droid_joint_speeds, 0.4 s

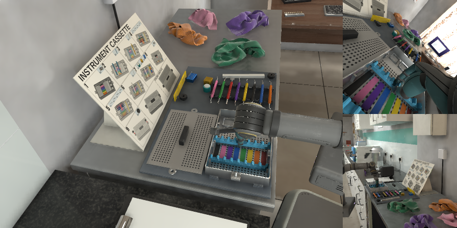R joints 76 -69 89 90 32 87 89, 375 256 32, 3 1 -100, 29 -96 0, 7, tips 13 28 104, 17 47 106, 4 48 105. Torso joints 481. Base. Camera 189 779 642, 48 -57 -67, -82 -56 -11

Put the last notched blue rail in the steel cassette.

[0.00, -0.01, 0.01, 0.02, 0.01, -0.02, 0.01, 1.00, 0.000, 0.000, 0.000, 0.000, 0.000, 0.000, 0.000, 0.000, 0.000, 0.000, 0.000, 0.000, 0.000]
